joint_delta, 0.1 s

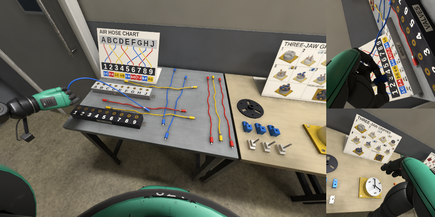R joints 71 114 -27 113 -85 95 -145, 296 -501 492, 1 0 -100, 86 -51 1, 96, tips 15 -12 123, 21 106 124, 4 106 125, -13 107 122, -28 104 102. L joints -25 43 34 110 94 -48 -118, 451 443 153, 82 22 -53, -27 96 -1, 2, tips 18 -34 106, 19 -57 107, 6 -45 62, -11 -43 55, -22 -42 50. Torso joints 321. Base. Head 5 48. Camera 101 7 551, 62 6 -78, 8 -100 0

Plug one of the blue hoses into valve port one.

R499499502499499501500500 L521483465464446597512499t503480488i504520486m500500500r500500500l501501501 B500500500 E500500
